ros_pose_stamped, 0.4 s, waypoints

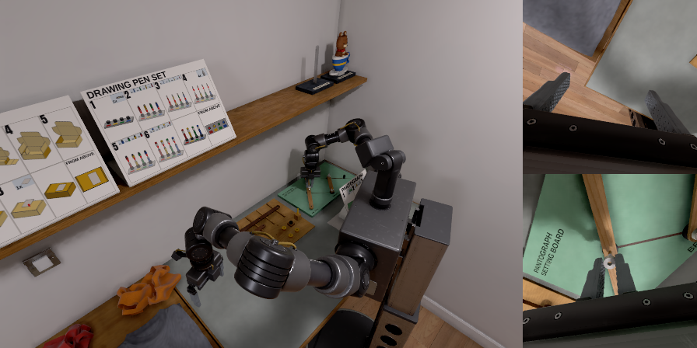R 479 -502 79, 0 0 -100, -88 -48 0, 17. L 447 448 360, 0 0 -100, 0 -100 0, 110. Base. Camera 7 826 1201, 42 -69 -59, -87 -49 -4
right_pose: {position: {x: 0.4792, y: -0.5025, z: 0.0792}, orientation: {x: 0.860, y: -0.511, z: 0.001, w: 0.000}}
right_gripper: {position: 0.0167}
left_pose: {position: {x: 0.4466, y: 0.4484, z: 0.3601}, orientation: {x: 1.000, y: 0.000, z: 0.000, w: 0.000}}
left_gripper: {position: 0.1100}
base: {forward: 0.0000, left: 0.0000, turn_left: 0.000}

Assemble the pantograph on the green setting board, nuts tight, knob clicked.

right_pose: {position: {x: 0.4795, y: -0.5021, z: 0.0721}, orientation: {x: 0.860, y: -0.511, z: 0.001, w: 0.000}}
right_gripper: {position: 0.0001}
left_pose: {position: {x: 0.4467, y: 0.4484, z: 0.3603}, orientation: {x: 1.000, y: 0.000, z: 0.000, w: 0.000}}
base: {forward: -0.0001, left: 0.0000, turn_left: 0.000}
